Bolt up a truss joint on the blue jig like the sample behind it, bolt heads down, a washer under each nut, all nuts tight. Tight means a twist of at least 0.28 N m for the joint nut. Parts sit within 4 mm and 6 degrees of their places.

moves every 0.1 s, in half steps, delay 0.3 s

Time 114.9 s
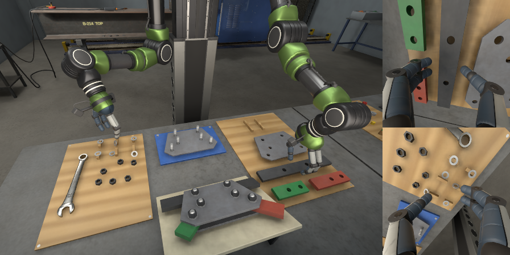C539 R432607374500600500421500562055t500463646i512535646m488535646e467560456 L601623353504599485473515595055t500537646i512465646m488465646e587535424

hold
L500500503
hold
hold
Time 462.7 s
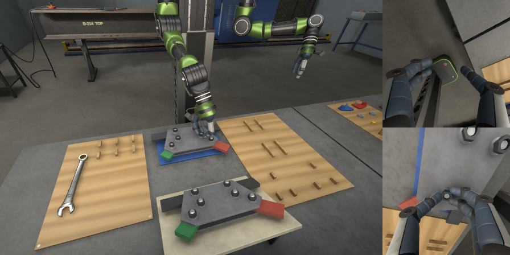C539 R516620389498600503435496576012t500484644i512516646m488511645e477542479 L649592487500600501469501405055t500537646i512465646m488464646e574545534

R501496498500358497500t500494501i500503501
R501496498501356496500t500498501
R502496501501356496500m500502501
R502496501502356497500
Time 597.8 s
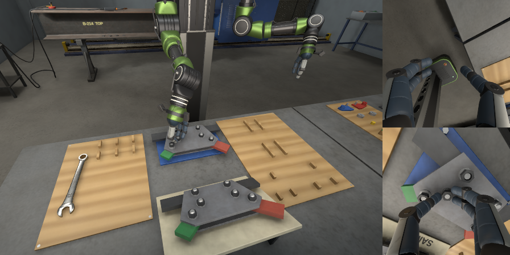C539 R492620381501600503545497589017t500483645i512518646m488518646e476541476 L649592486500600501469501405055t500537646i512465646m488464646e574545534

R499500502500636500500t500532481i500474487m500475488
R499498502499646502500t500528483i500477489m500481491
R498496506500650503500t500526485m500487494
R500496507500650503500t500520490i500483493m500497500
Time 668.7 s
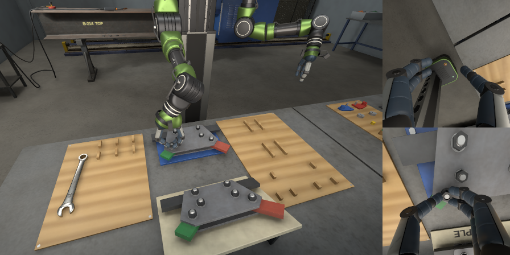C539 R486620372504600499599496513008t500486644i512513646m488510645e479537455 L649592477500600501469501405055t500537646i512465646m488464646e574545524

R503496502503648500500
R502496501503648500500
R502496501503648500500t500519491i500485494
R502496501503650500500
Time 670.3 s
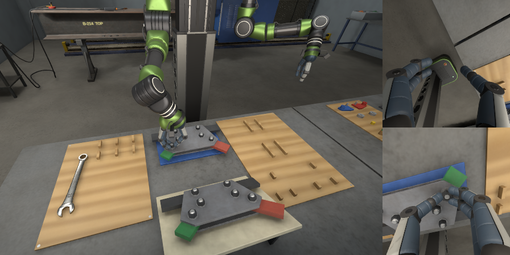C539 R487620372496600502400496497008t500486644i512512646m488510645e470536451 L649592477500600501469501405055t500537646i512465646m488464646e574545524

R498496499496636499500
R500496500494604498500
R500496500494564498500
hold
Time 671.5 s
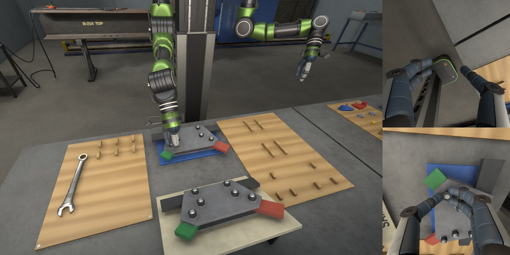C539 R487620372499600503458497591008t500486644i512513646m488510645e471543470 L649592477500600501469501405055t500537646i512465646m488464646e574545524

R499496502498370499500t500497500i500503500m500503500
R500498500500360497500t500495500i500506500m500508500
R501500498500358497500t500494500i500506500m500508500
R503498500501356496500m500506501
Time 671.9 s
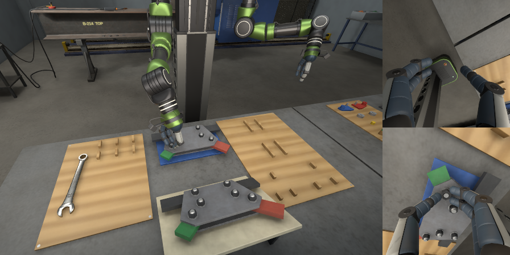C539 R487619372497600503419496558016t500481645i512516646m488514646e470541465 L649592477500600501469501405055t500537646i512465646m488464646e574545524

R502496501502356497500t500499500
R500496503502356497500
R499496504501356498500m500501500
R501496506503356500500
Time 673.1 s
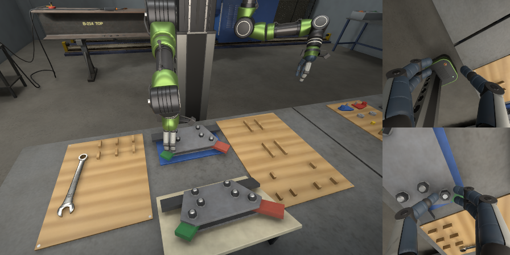C539 R487619372500600496505496400028t500477645i512522646m488522646e476524433 L649592477500600501469501405055t500537646i512465646m488464646e574545524

R498498503500356503500
R496498505499358502500
R498498503499358502500
R498498503499358502500
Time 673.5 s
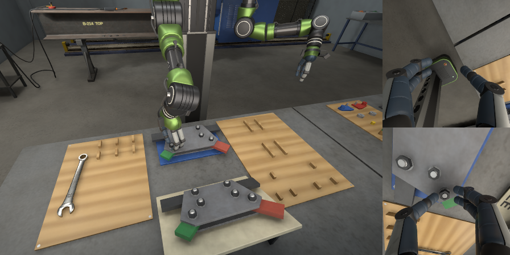C539 R487619372503600497575496433028t500477645i512522646m488522646e481526437 L649592477500600501469501405055t500537646i512465646m488464646e574545524

R498498503499356502500
R498498503499356502500
R496498502496358502500
R496500502496380502500
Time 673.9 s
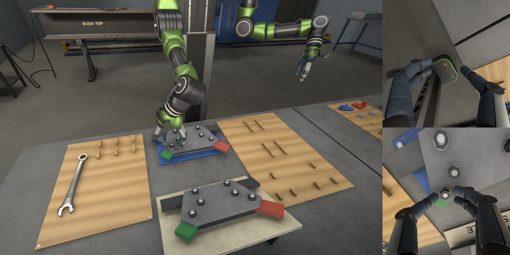C539 R487619372504600500600496505028t500477645i512522646m488522646e480534450 L649592477500600501469501405055t500537646i512465646m488464646e574545524

R497502500496412502500
R497502500497446500500
hold
hold
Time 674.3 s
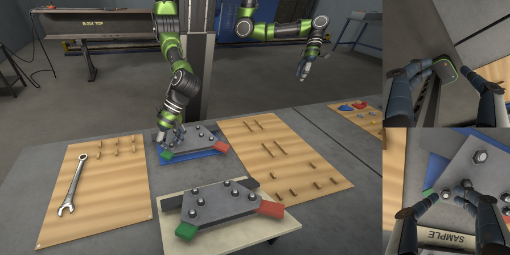C539 R487619372502600503571497570028t500477645i512522646m488522646e477540463 L649592477500600501469501405055t500537646i512465646m488464646e574545524

hold
hold
hold
R497500500500484500500t500504500i500496500m500495500
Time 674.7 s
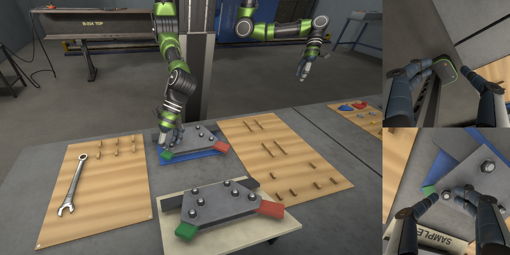C539 R487620372502600502558497581028t500477645i512522646m488522646e475541466 L649592477500600501469501405055t500537646i512465646m488464646e574545524

R497502500500472500500
R496502502500478500500t500504500i500496500
R498502503500500500500t500504500i500496500m500495500
R499502504500548500500t500504500i500496500
R500500503500594500500t500501500i500499500m500499500
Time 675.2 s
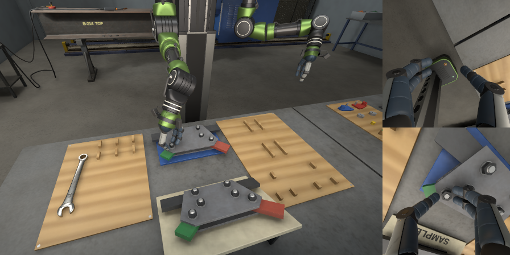C539 R487620372502600502551497586021t500480645i512519646m488518646e475542467 L649592477500600501469501405055t500537646i512465646m488464646e574545524

R500498500500626500500t500511496i500492497m500491497
R500498500499642502500t500524488i500482492m500482492
R499498502499646502500t500535478i500474486m500474486
R498496503500648503500t500532480i500475487m500478488
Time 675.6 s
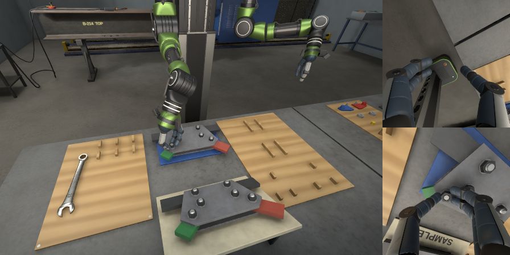C539 R486620372503600503566496575015t500482645i512515646m488515646e476541465 L649592477500600501469501405055t500537646i512465646m488464646e574545524

R499496504500650503500t500530482m500481490
R499494504502650501500i500474487
R501494506502650501500m500481490
R502494504503650500500
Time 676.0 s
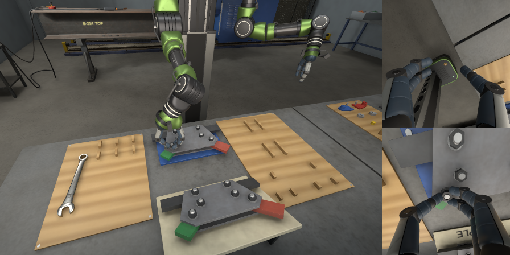C539 R486621372504600499600496497007t500486643i512513645m488509644e481533449 L649592477500600501469501405055t500537646i512465646m488464646e574545524

R502494504503650500500
R502494504503650500500
R502494501503650500500
R502494501502650497500
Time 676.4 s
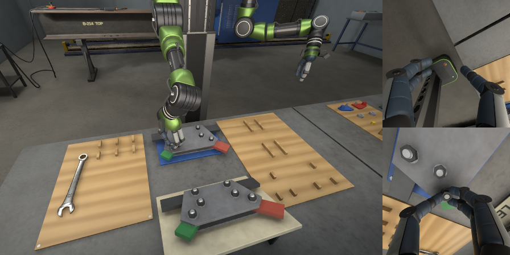C539 R486621372502600496566496425007t500486643i512513645m488508644e480525436 L649592477500600501469501405055t500537646i512465646m488464646e574545524

R503494500502650497500
R503494500500650497500
R503494500500650497500
R501494498500652497500
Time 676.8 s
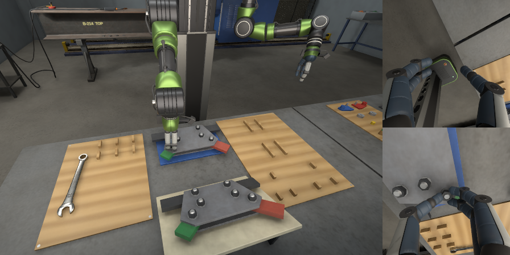C539 R486621373498600497490496401007t500486643i512513645m488508644e475524433 L649592477500600501469501405055t500537646i512465646m488464646e574545524

R502494497498652496500i500473486m500482491
R501494496498652496500
R501494496497652498500
R498494496497652498500
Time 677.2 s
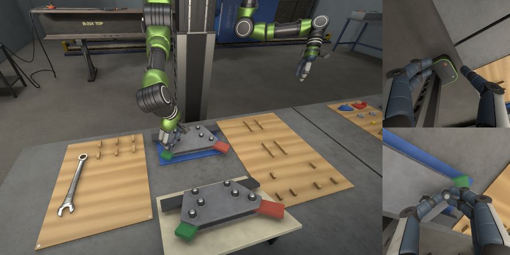C539 R487621373496600499428496431007t500486643i512513645m488508644e471530441 L649592477500600501469501405055t500537646i512465646m488464646e574545524

R498494496497652498500t500529484m500483492
R498496496495650496500
R495496496494644498500t500528484i500474487m500484492
R495496496493638500500
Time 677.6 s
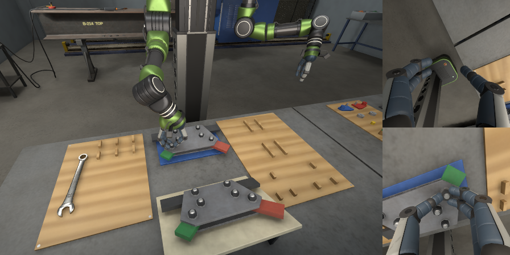C539 R487621373495600503401495516007t500486643i512513645m488508644e470539458 L649592477500600501469501405055t500537646i512465646m488464646e574545524

R495494496493606500500i500475487
R495494496493564500500t500526485i500480490m500485492
R495494496494530498500t500523488i500482492m500491495
Rt500519491i500485494m500494497
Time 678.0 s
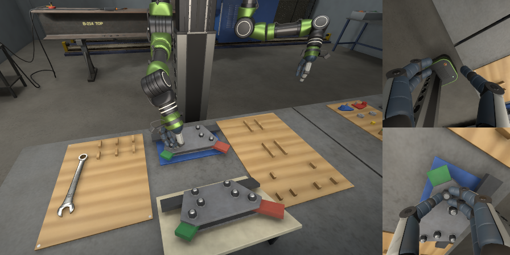C539 R487621372498600505435495575003t500488643i512511645m488506643e470542466 L649592477500600501469501405055t500537646i512465646m488464646e574545524

Rt500517492m500504503
Rt500510496i500487495m500506503
hold
R493496503t500505498i500493498m500502501
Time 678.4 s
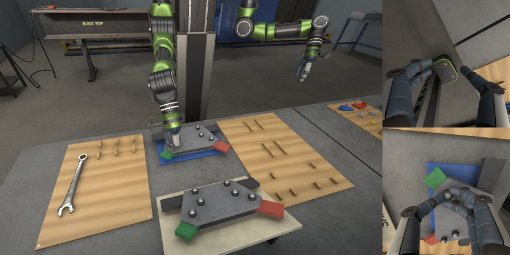C539 R487620372500600503458497591000t500489642i512515646m488497639e471542469 L649592477500600501469501405055t500537646i512465646m488464646e574545524

R492492501499498502500t500501500i500499500m500499500
R492492501499474502500t500500499i500501500m500501500
R493492503499438502500t500499499i500502499m500503500
R493494503499402502500t500498499i500503500m500505501
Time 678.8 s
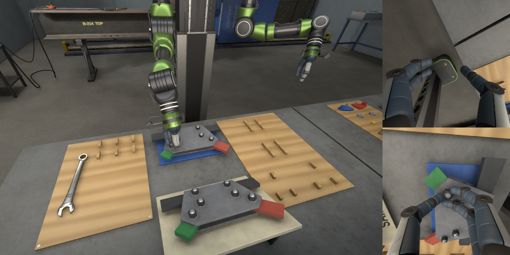C539 R487620372500600503458497591003t500487643i512516647m488498640e471543470 L649592477500600501469501405055t500537646i512465646m488464646e574545524

R494494501498376499500t500495500i500506500m500516504
R497498500500364497500t500492501i500504500m500524507
R498498499498358496500t500492502m500528508
R501500498498356496500t500495502m500528508
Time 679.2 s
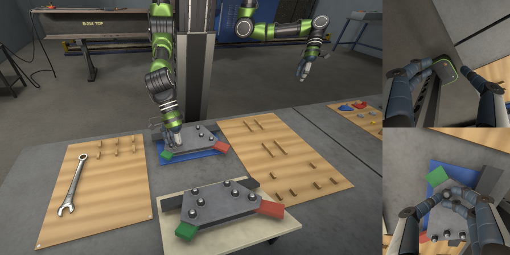C539 R487619372498600503437496578007t500484644i512518646m488498638e470542468 L649592477500600501469501405055t500537646i512465646m488464646e574545524

R501500498500354497500t500500501m500519505
R501496498500354497500m500501501
R502494501501354496500m500493499
R502494504502354497500
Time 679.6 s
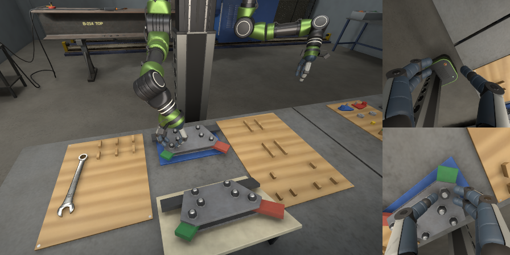C539 R486619372496600501400496505032t500475646i512522646m488527647e469537454 L649592477500600501469501405055t500537646i512465646m488464646e574545524

R502494504502356497500
R502496504503356500500m500498500
R502496504503356500500
R502496504503356500500
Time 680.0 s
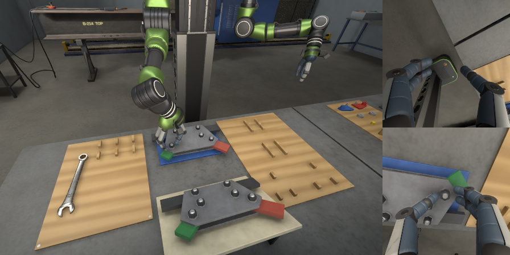C539 R486619372497600498420496440029t500477646i512522646m488524647e471531444 L649592477500600501469501405055t500537646i512465646m488464646e574545524

R500494503503356500500
R499496502502358501500
R500496503502358501500
R499498504500358503500
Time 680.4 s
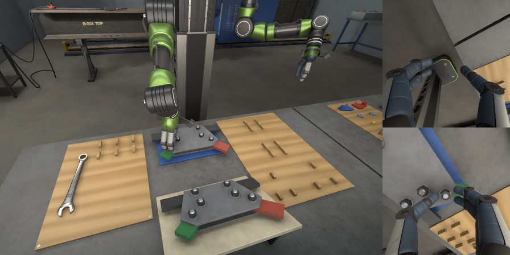C539 R487619372500600496496496400028t500477646i512522646m488522646e477524433 L649592477500600501469501405055t500537646i512465646m488464646e574545524

R498498503500356503500
R498498503500356503500
R498498503500356503500
R498498503499356502500
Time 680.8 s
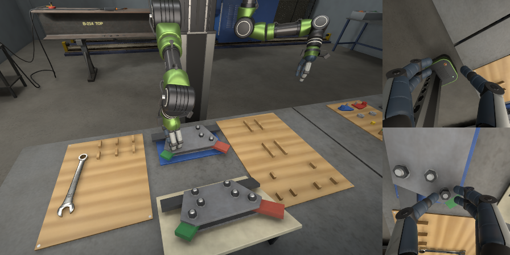C539 R487619372502600497560496420028t500477646i512522646m488522646e480526436 L649592477500600501469501405055t500537646i512465646m488464646e574545524

R498498503499356502500
R498498503499356502500
R499498502499358502500
R499498502497368500500
